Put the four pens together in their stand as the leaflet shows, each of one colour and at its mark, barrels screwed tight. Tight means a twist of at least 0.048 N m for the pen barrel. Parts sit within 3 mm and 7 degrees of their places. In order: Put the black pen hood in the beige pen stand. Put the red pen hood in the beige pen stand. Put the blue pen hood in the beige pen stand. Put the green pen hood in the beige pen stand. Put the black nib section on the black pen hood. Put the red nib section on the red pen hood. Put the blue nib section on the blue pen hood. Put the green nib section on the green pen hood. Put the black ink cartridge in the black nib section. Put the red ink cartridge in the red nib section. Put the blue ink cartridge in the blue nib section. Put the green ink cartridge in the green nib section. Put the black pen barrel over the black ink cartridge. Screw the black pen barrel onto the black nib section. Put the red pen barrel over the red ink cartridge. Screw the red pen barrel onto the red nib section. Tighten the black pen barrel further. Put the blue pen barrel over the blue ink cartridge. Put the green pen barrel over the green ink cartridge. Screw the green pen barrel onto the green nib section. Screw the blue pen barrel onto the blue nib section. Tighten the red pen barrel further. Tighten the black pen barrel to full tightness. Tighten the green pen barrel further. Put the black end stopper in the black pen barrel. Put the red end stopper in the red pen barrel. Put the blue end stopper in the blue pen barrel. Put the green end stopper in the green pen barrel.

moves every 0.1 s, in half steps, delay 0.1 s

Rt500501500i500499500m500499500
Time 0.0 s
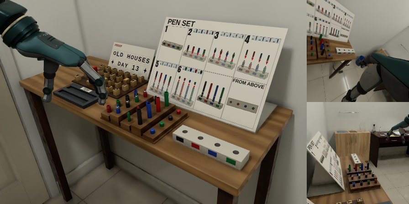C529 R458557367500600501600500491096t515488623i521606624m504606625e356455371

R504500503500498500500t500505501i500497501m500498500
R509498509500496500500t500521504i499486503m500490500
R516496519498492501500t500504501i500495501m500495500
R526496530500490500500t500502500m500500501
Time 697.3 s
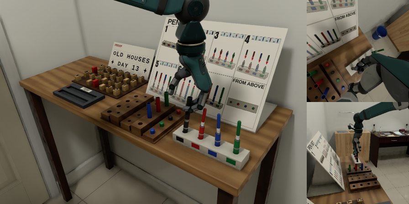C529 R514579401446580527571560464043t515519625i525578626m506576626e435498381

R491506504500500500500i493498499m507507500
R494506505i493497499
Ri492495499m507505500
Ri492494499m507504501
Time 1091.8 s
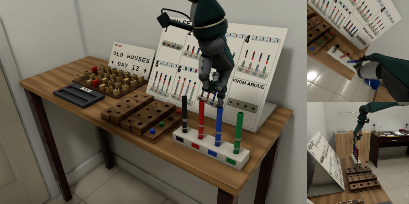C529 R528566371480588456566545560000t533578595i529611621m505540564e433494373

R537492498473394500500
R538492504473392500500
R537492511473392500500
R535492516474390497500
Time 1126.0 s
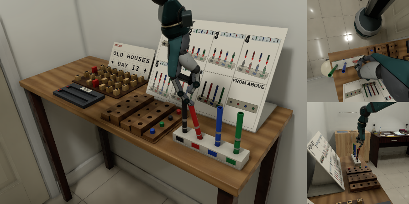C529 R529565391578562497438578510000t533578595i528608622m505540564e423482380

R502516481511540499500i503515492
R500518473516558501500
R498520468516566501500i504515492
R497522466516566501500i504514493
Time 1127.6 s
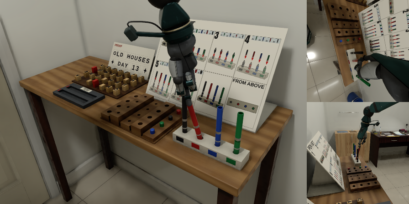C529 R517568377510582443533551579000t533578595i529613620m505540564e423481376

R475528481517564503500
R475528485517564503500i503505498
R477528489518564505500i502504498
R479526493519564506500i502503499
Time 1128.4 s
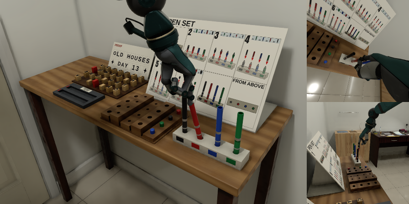C529 R506572382472594479589534531000t533578595i531613620m505540564e417476375

R487522511520564508500i500501500
R489520514520564510500
R493518517519566511500i498501500
R497518521520566513500i497499501
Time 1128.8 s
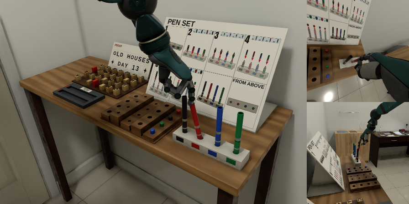C529 R504572387468595507595532494000t533578595i532615619m505540564e415474375

R498516523520564513500i497498501
R499516525520564513500
R502516526521566512500i496496502
R504516527521566512500i492497502
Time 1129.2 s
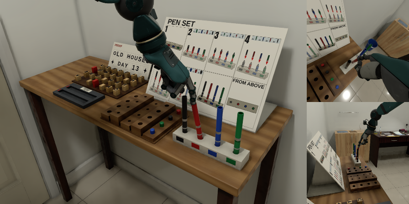C529 R504572393476591535583538459000t533578595i535615618m505540564e414473376

R505514529520566513500i491496503
R509512527520566513500i490496503
R511512528522568514500i490495503
R513512527522570514500i489496502
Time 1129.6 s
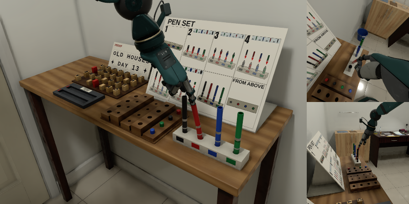C529 R508571398495584555558547434000t533578595i534610621m505540564e413473377

R513514527521570512500i489498501
R514514524520568513500i489499500
R513512523520568513500i491501500
R515512522520568510500i491503499
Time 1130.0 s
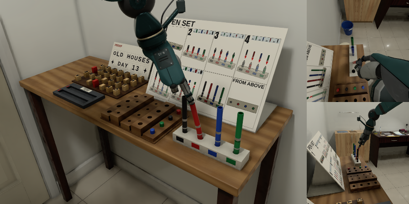C529 R513569401520575563522559423000t533578595i531601624m505540564e415474378

R516512519520568510500i491506499
R517510516520568510500i491508498
R518510514520568510500i490510497
R516510510520568508500i491513496
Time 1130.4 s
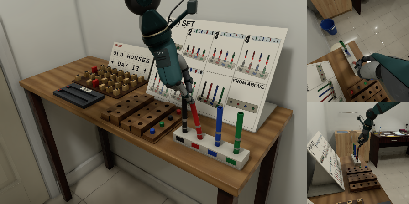C529 R519568401546567558486570430000t533578595i528597625m505540564e417476380

R514510506520568508500i493515495
R514508502519568506500i495517495
R515508495519568506500i495518494
R510510497513552505500i495520493
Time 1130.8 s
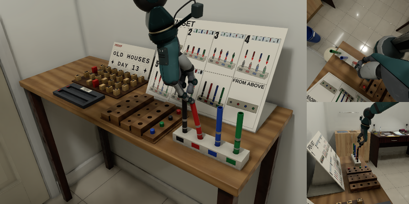C529 R524567398567562540456577454000t533578595i524597625m505540564e419478380

R502512504508528503500i496521492
Ri498522492
R495514509i499523491
Ri500524491
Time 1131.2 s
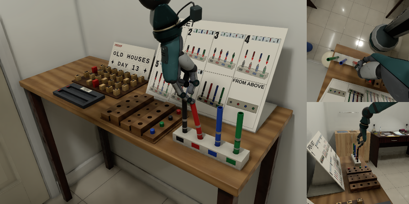C529 R526566396574561528446579470000t533578595i523599625m505540564e420479380

Ri501525490
Ri502525489
Ri501525488
Ri502526488
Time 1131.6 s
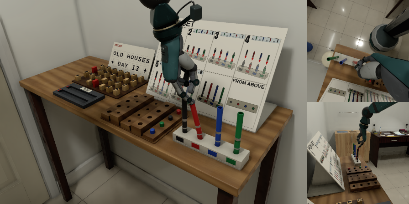C529 R526566397574561528446579470000t533578595i525602624m505540564e420479381

R502514508i503526488
R511510508500502504500i503527487
R520510508501502506500i504527485
R523510507501502506500i503527485
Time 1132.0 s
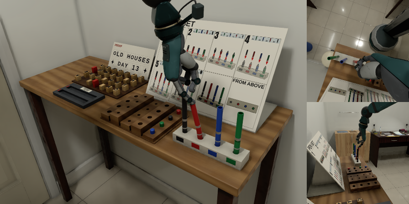C529 R527565397573562528445578470000t533578595i527607623m505540564e421480381

R525512506500502504500i503524486
R527514505500502504500i503522486
R522516505500502504500i503517488
Ri504513491
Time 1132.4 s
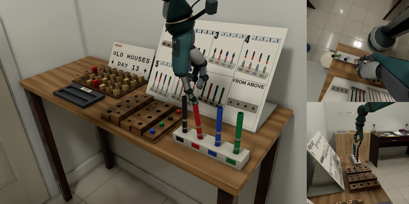C529 R532564398571565527442576470000t533578595i528619617m505540564e426486382

Ri504510493
Ri503508495
Ri503507496
R503514501i503506497
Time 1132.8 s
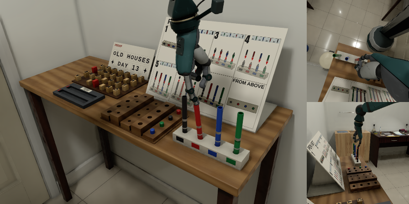C529 R533564398570567526440574470000t533578595i529621616m505540564e428488382

R503512501i503506497
R504508503
R502504504i503506496
R502500504i502505497
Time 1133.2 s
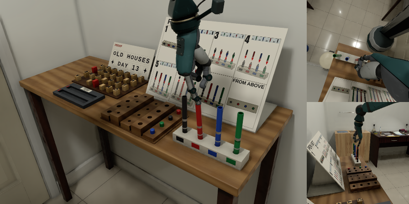C529 R534564398570567526440574470000t533578595i530618618m505540564e428488382

R498496505498486496500
R492494511494466496500
R482496513488440497500i500501499
R474500515483414497500i500499500
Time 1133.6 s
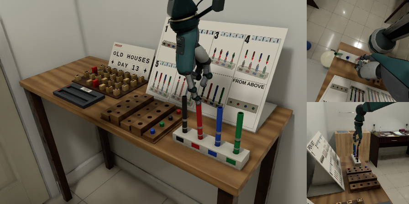C529 R533563400566567535447574459000t533578595i531622616m505540564e426485382

R468504511479400497500i499498501
R466506508478398495500i498491504
R464506500478398495500i498491505
R464508495479398497500i498492504
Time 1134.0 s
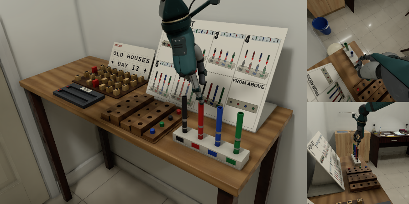C529 R526564403538572559484567428000t533578595i530618617m505540564e423482381

R466508490477398498500i499496502
R470508484477400498500
R475506476477400498500
R479504470477400498500
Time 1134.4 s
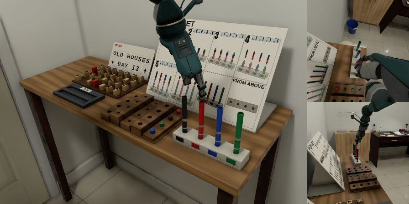C529 R517566401495581558541555427000t533578595i529611621m505540564e421480379

R484502468477400498500
R489502468477400498500
R496502464477398498500
R502502463477398498500
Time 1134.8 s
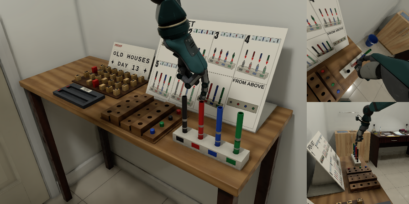C529 R513567393464589529583544465000t533578595i529610621m505540564e422480377

R510500466477398498500
R516498468478398500500
R522496472478396500500
R526494476477394498500
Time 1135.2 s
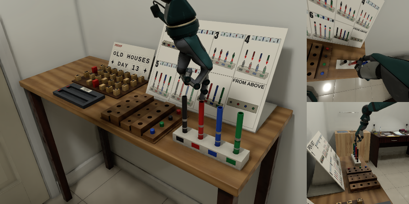C529 R514567384460590484587542523000t533578595i529610621m505540564e425484376

R531494482477394498500
R536494487477394498500
R537496493478392500500
R536496500477390498500
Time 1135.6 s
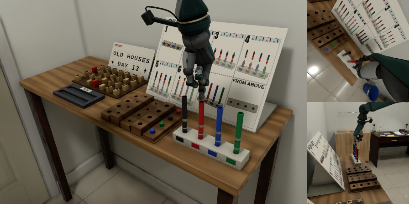C529 R522565379488585449551549571000t533578595i529610621m505540564e429489376

R536494509477390498500
R534492515477390498500
R532494520477390498500
R526494525479390497500
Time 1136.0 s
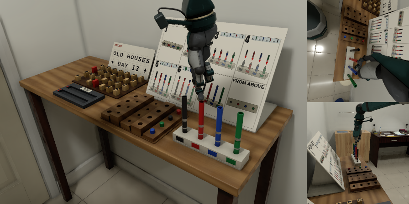C529 R532564381539575446482564575000t533578595i529610621m505540564e432493379

R518494531479390497500
R510494535479390497500
R505498533480404496500
R502500526486426498500
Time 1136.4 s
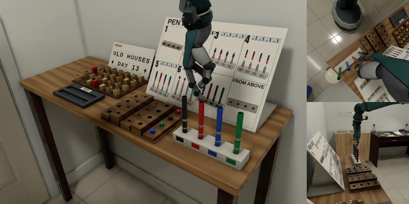C529 R536562388569568475443573538000t533578595i529610621m505540564e431492381

R502500517490454498500
hold
hold
R498500501500500500500
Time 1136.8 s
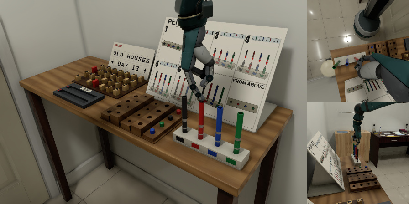C529 R537562393575566497435575509000t533578595i529610621m505540564e430490382

hold
hold
hold
R500502500
R500504500
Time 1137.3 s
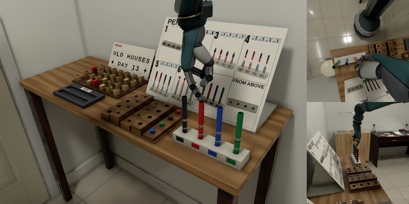C529 R537562393575566497435575509000t533578595i529610621m505540564e430490382

R500508500
R500510500
R500508500
R503510501
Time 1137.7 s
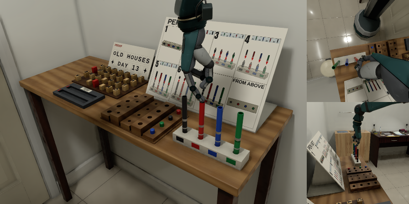C529 R536564393575566497435575509000t533578595i529608622m505540564e430491382

R503510501
R500512500
R500512500
R500512500
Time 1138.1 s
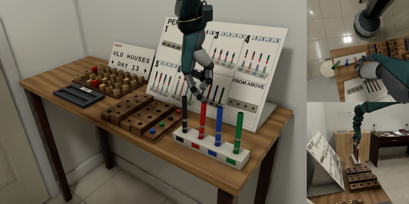C529 R536564393575566497435575509000t533578595i529603623m505540564e430491382

R498512501
R496512500
R490512498i500510497
R488512497
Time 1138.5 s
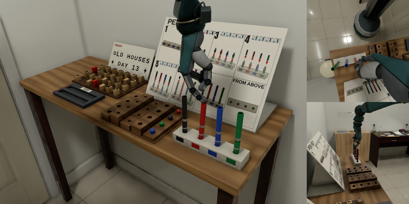C529 R535565392575566497434575509000t533578595i528601624m505540564e430490382

R483514497i500512496
R484514499i500514495
R486512498
R488514497i501512495
